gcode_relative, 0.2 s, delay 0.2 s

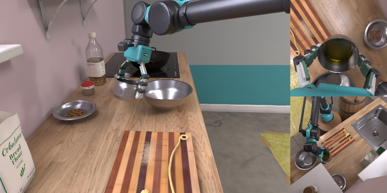R 579 502 138, -25 24 -94, 69 72 0, 103. Camera -89 367 439, 90 10 -43, 10 -99 -3

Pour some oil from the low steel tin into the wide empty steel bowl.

G91 G1 X34.6 Y-22.4 Z3.5 A5.8 B5.4 C-1.4 S92.0
